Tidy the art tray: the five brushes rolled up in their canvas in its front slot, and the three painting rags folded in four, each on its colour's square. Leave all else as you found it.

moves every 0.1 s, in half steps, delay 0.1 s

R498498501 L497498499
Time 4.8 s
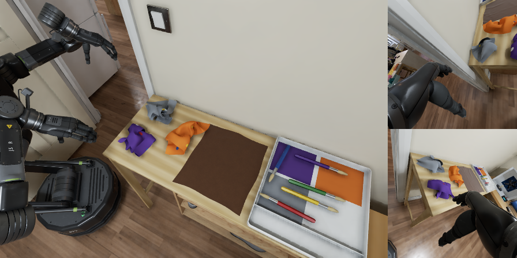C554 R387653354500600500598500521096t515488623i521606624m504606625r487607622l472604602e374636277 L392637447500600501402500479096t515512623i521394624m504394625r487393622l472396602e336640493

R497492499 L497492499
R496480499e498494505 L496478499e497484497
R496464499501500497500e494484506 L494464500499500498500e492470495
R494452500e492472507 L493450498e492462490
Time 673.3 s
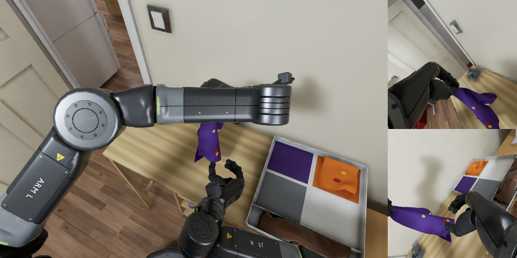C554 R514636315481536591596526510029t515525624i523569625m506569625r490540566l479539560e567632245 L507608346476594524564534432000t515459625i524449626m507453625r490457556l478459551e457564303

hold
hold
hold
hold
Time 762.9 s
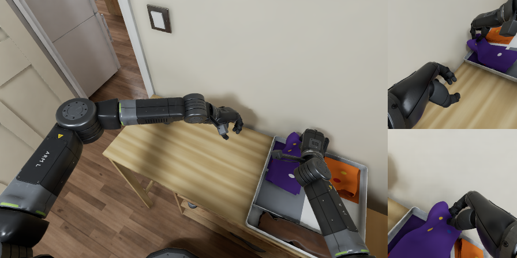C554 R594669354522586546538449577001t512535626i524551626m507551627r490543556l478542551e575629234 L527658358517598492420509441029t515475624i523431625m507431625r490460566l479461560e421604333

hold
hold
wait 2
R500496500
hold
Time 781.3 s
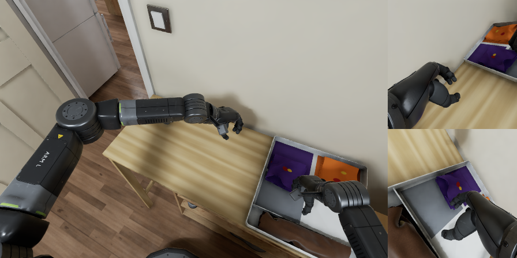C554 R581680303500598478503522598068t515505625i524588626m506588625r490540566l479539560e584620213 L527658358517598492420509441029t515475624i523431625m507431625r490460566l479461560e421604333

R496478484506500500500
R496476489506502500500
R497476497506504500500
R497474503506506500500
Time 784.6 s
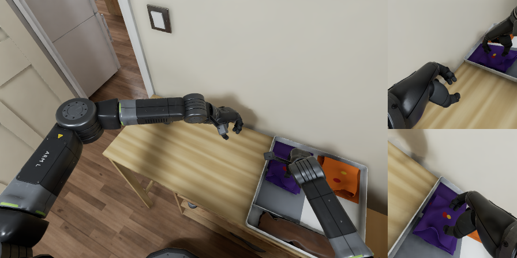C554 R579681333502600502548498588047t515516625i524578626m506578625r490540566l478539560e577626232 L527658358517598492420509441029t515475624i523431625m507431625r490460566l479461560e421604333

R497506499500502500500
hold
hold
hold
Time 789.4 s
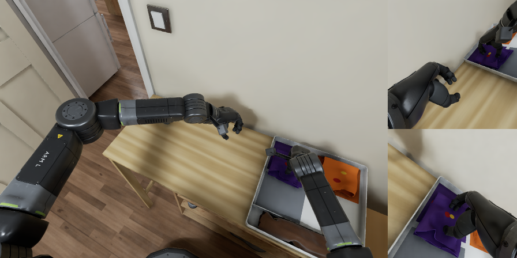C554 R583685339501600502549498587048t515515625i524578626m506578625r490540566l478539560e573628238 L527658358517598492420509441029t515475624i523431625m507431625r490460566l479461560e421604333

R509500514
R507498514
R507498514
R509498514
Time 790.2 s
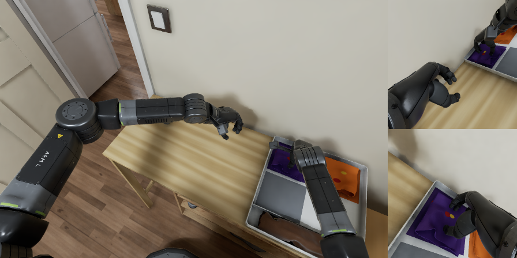C554 R587685344501600502549498587046t515517624i524578626m506578625r490540566l478539560e570627244 L527658358517598492420509441029t515475624i523431625m507431625r490460566l479461560e421604333

R501496504
hold
Rt500500501
Rt500499501
hold
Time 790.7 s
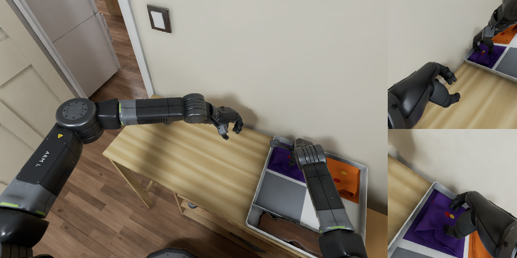C554 R587685346501600502549498587046t515517624i524578626m506578625r490540566l478539560e569627245 L527658358517598492420509441029t515475624i523431625m507431625r490460566l479461560e421604333

R497492499502500499500
R497482499t500499500
R499470496504498499500
R497462492505498496500
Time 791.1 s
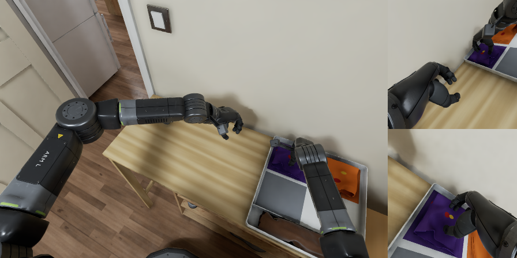C554 R587683346502600503549497587047t515516625i524578626m506578625r490540566l478539560e569627245 L527658358517598492420509441029t515475624i523431625m507431625r490460566l479461560e421604333

R493458488507500495500
R489460483506500498500
R490462478506500498500
R492462477506500498500
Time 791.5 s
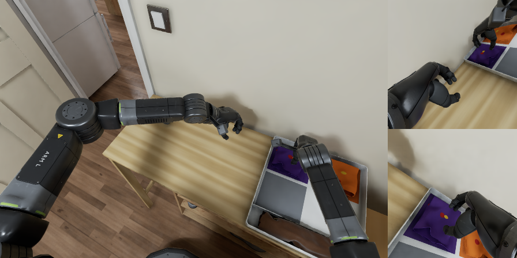C554 R586675343504600507548492587047t515516625i524578626m506578625r490540566l478539560e573625240 L527658358517598492420509441029t515475624i523431625m507431625r490460566l479461560e421604333

R493462479505500496500
R491464482505500496500
R492470484
R493478486502500499500
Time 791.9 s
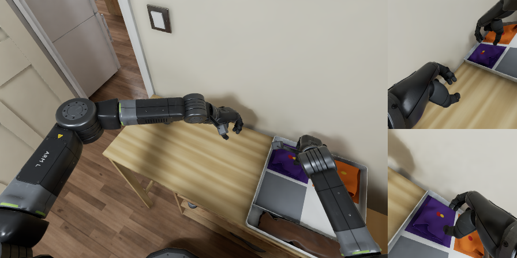C554 R585667339507599512548486587047t515516625i524578626m506578625r490540566l478539560e577623234 L527658358517598492420509441029t515475624i523431625m507431625r490460566l479461560e421604333

R493486492502500499500
R496492495
hold
hold
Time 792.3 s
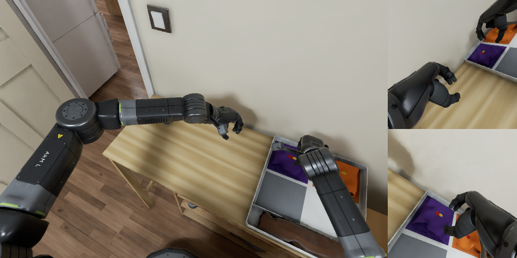C554 R585665338507599513548486587047t515516625i524578626m506578625r490540566l478539560e578623231 L527658358517598492420509441029t515475624i523431625m507431625r490460566l479461560e421604333

hold
R496496484498496501500 L498498488498504501500t500498500i500502500m500501500
R497496467496494501500e513490472 L500500477498510501500t500495499m500502499
R498498448494492502500e519488457 L500502464496516501500t500498500m500502500
R496496436492488503500e519490446 L500502458494520502500t500498500i500501500
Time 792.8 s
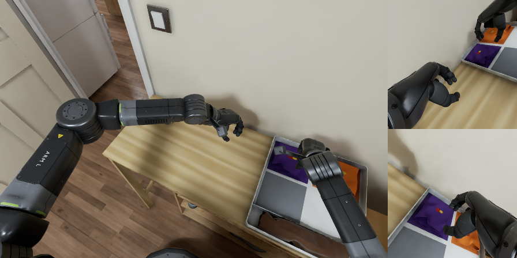C554 R585665333506599511545488588047t515516625i524578626m506578625r490540566l478539560e579622228 L527658354516598490417508445025t515472624i523432625m507432625r490460566l479461560e421604333

R496496431492486503500e518490443 L501500455494520502500t501494499i500504499m500503499r500500499l500500499
R495494434493488505500 L500500453494520502500t501500500i500501500m499500500r500500501l501500500
R493496434491488505500 L498502454494520502500t500495499i500503499m500502499r500500499l500500499
R491496433491488503500 L497502456494520500500t499502501i500500501m500500501r500500501l500500501
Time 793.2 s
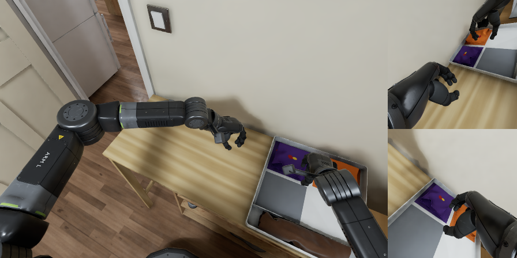C554 R584665318503600506537493593047t515516625i524578626m506578625r490540566l478539560e583619216 L528659344512598484409505458020t516470624i523435625m506434625r490460566l479461559e421605333

R491496435492488503500 L500500458494520500500t500498500i500501500m500501500l499500500
R494494436492488503500 L501502455494520502500t500493498i500503499m500503499r500499498l500500498
R496494442492488503500 L501500457494520502500t500502500i501500500m500501500r500499500l501500500
R496496448492490503500 L499500462494518502500i500499501m500500501r500500501l501500501
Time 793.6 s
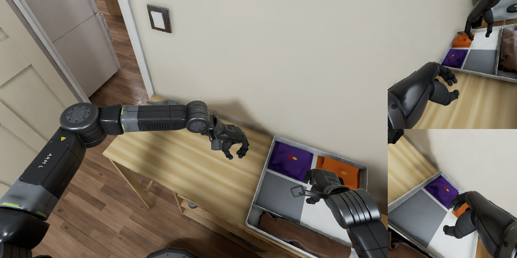C554 R583664304501600501529499596047t515516625i524578626m506578625r490540566l478539560e585617204 L528660335509597478404502472014t515466623i523437625m506436624r490460565l478461558e422608333

R497496461495492504500 L497500474496512501500i500498501
R496496472497494503500 L498498482498508501500
R496498484498498501500 L497498491498504501500
R496498495
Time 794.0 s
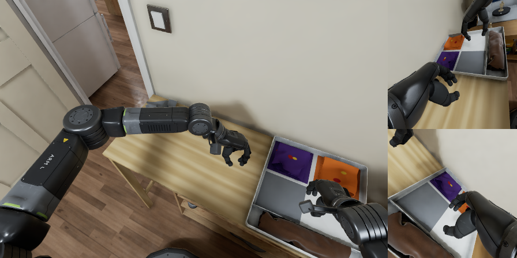C554 R583664296499600498523503597047t515516625i524578626m506578625r490540566l478539560e586615196 L528660329506597476402501480021t515471624i524435626m506435625r490460566l479461560e423609332

hold
hold
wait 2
L496496499e498492501
L494496502
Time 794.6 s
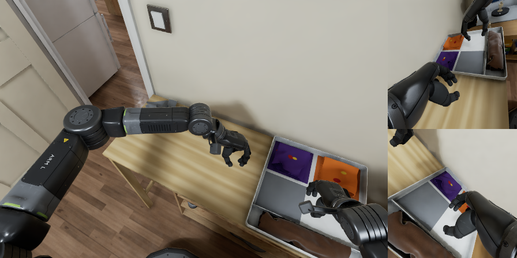C554 R583664296499600497524503597047t515516625i524578626m506578625r490540566l478539560e586615196 L528660329505597475402500480021t515471624i524435626m506435625r490460566l479461560e423610332

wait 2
L497498499
hold
Rt500497500i499504501m500495498
Rt500489501i497512501m499480487
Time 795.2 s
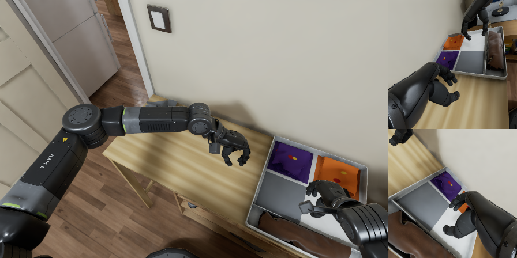C554 R583664296499600497524503597047t515516625i524578626m506578625r490540566l478539560e586615196 L528660330505597475402500480021t515471624i524435626m506435625r490460566l479461560e423609332

Rt501481501i496522500m499471472
Rt501480499i495521498m500472458
Rt500485498i494512498m501486464 L497498499
Rt500490497i496506497m501497481
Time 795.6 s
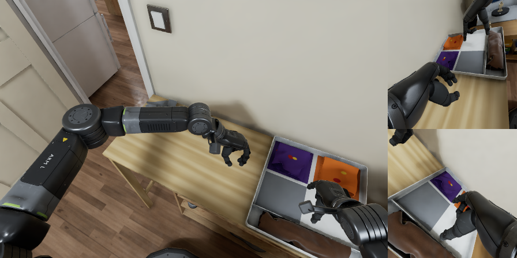C554 R583664296499600497524503597062t516496625i519602625m506545589r490540566l478539560e586615196 L528660330505597475402500480021t515471624i524435626m506435625r490460566l479461560e423609332

Ri498504498m500498493
Ri499503499m500499497
Rt500498500
hold
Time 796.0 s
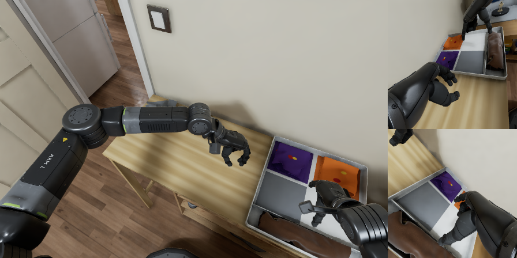C554 R583664296499600497524503597071t515489623i515606623m506543576r490540566l478539560e586615196 L528660329505597475402500480021t515471624i524435626m506435625r490460566l479461560e423609332

hold
R492498496497492499500
R488498491497484499500
R483498487497478499500
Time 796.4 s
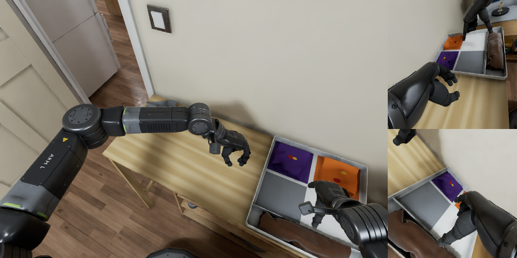C554 R582664296500600496520504598072t515488623i515606624m506543575r490540566l478539560e586615196 L528660329505597475402500480021t515471624i524435626m506435625r490460566l479461560e423609332

R477500483496474499500
R473500484496472499500
R473500484496470499500
R473500484496470499500
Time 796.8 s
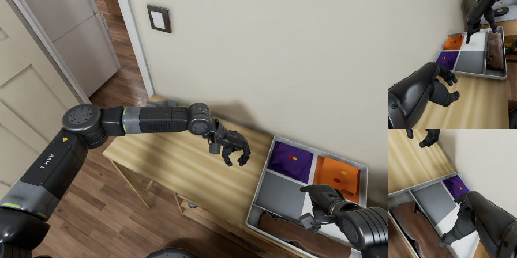C554 R578665292501600493500507600072t515488623i515606624m506543575r490540566l478539560e586614194 L528660329505597475402500480021t515471624i524435626m506435625r490460566l479461560e423609332

R473500484496470499500e501492497
R475500484496472499500
R475498484496472499500
R475500484496470499500
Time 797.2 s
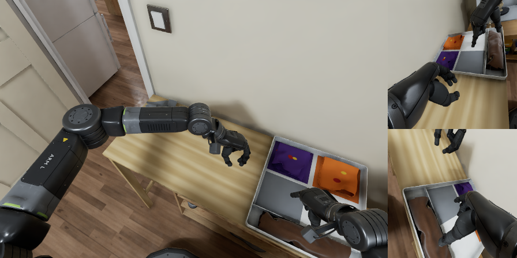C554 R573665289504600491478510597072t515488623i515606624m506543575r490540566l478539560e586613193 L528660329505597475402500480021t515471624i524435626m506435625r490460566l479461560e423609332

R473500484496470499500
R474500486496472499500
R476500485493472498500
R478502487495470498500
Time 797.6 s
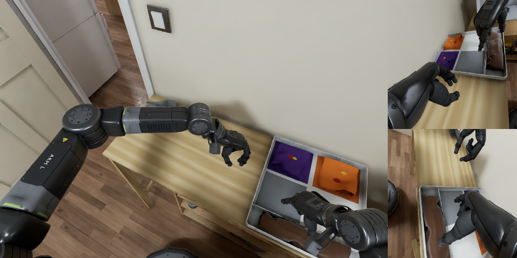C554 R568666286507599488458513590072t515488623i515606624m506543575r490540566l478539560e586614194 L528660329505597475402500480021t515471624i524435626m506435625r490460566l479461560e423609332

R481504488496470499500
R487508492496470499500
R495510498497472499500
R498514501497472497500
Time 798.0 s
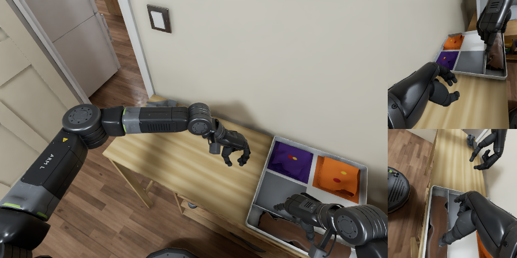C554 R565667284511599487439517577072t515488623i515606624m506543575r490540566l478539560e586615196 L528660329505597475402500480021t515471624i524435626m506435625r490460566l479461560e423609332

R501514502497470497500
R499514503497470497500
R498514501497472497500
R498522501497478497500
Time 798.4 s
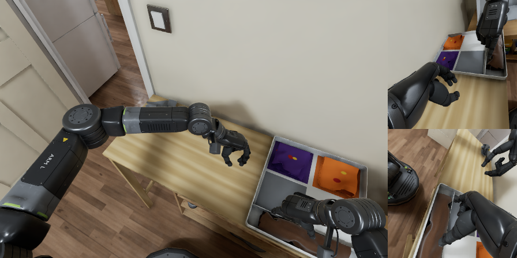C554 R566671284515598488424519562072t515488623i515606624m506543575r490540566l478539560e585617201 L528660330505597475402500480021t515471624i524435626m506435625r490460566l479461560e423609332

R499528498499486498500
R499524498
R499518498500498500500
R497508499
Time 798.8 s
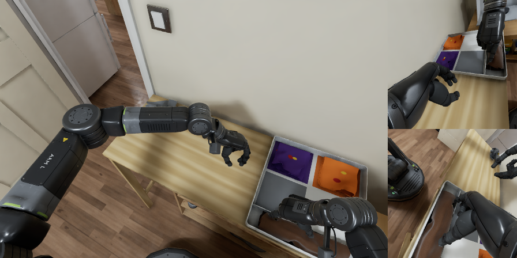C554 R566677284517598489419521554072t515488623i515606624m506543575r490540566l478539560e585619203 L528660329505597475402500480021t515471624i524435626m506435625r490460566l479461560e423609332

hold
hold
hold
R497498499
hold
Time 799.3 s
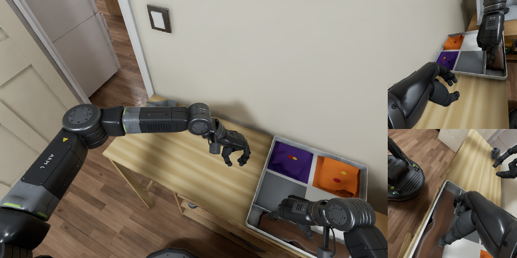C554 R566677284517598488419521554072t515488623i515606624m506543575r490540566l478539560e585619203 L528660329505597475402500480021t515471624i524435626m506435625r490460566l479461560e423609332

hold
hold
R499500498
R504504499
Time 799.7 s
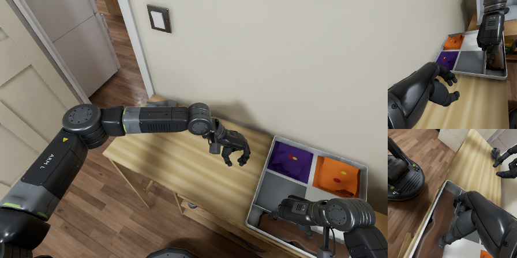C554 R566678284517598488419521554072t515488623i515606624m506543575r490540566l478539560e585619203 L528660330505597475402500480021t515471624i524435626m506435625r490460566l479461560e423609332

R506504498
R504502499
R504500499
R503498497
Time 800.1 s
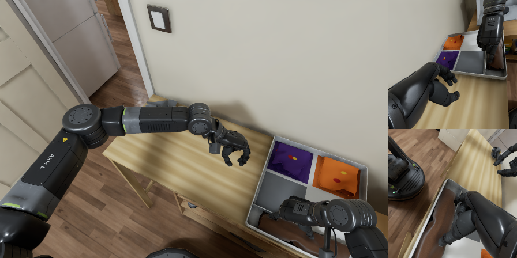C554 R567679284517598488419521554072t515488623i515606624m506543575r490540566l478539560e585620203 L528660330505597475402500480021t515471624i524435626m506435625r490460566l479461560e423609332

R505498496
R507498495
R507496495e501492497
R505496496
